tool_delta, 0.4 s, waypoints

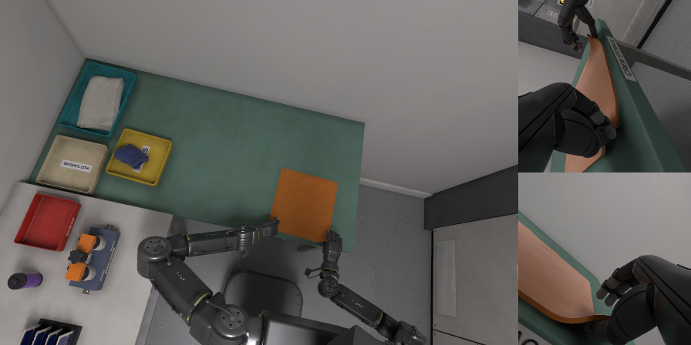R 408 1185 113, 15 74 66, 16 -67 72, 26, tips 12 20 105, 18 59 105, 3 59 105, -11 59 102, -23 61 92. L 169 1191 155, 9 89 44, -100 10 2, 0, tips 11 -49 96, 17 -42 102, 4 -39 96, -11 -59 102, -23 -61 92. Base. Camera 1213, 10 95 30, 99 -11 0

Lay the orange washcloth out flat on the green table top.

R500495492499500500501t500499500i500500500m500500500r500500499l500499500 L500500500501500499574t521565503i494450500m500481508r500497500l500498500 B499499500
